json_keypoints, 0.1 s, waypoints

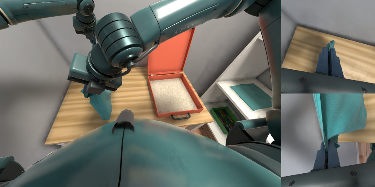R 315 130 304, 25 61 -75, 8 -79 -61, 3. L 668 177 301, 53 23 -82, 11 -97 -21, 4. Base. Camera 103 -10 534, 60 -8 -80, -13 -99 0
{"right": {"points": [286.0, 57.1, 394.4, 314.5, 139.4, 311.1, 316.4, 121.4, 297.1]}, "left": {"points": [604.5, 148.9, 399.1, 668.8, 165.1, 298.4, 666.2, 188.4, 303.4]}, "base": [0.0, 0.0, 0.000]}

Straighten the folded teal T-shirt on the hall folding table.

{"right": {"points": [290.7, 79.8, 428.4, 318.0, 169.5, 352.5, 320.6, 150.9, 335.7]}, "left": {"points": [599.8, 179.8, 435.7, 664.6, 205.7, 337.3, 661.1, 229.7, 344.6]}, "base": [-0.3, 0.3, 0.000]}
